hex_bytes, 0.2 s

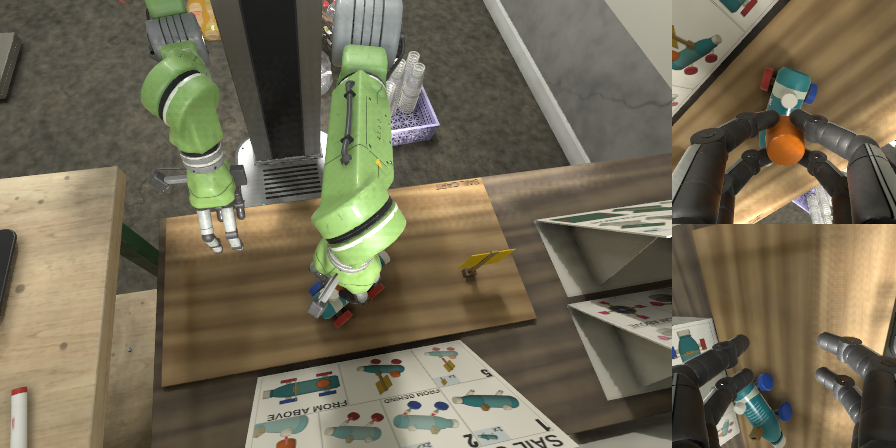R -167 578 244, 6 94 -34, -13 34 93, 60, tips 18 -38 147, 18 38 146, -18 38 146, -18 -38 147. L 40 562 148, 1 100 1, -84 0 55, 8, tips 20 12 145, 18 -12 145, -18 -11 144, -18 13 145. Base. Camera 740, 4 91 41, 100 -5 0

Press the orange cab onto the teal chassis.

80580080080080080085F80080080080080080080080080080080080088F85995A8197FD7CFFFF8007EF7FD8008137F980080D7F98007ED7F8800800800
